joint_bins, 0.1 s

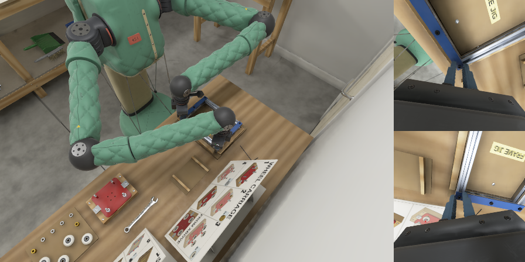R joints 83 40 -80 101 85 -97 -145, 797 -147 70, 0 0 -100, -43 90 0, 16. L joints 94 16 -93 114 -88 86 145, 577 -145 70, 0 0 -100, 73 -68 0, 16. Torso joints 588. Base. Camera 1018 -549 974, -32 37 -87, 74 67 2

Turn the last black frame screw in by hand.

128 128 128 128 128 128 128 14 128 128 128 128 128 128 128 14 127 128 128 128
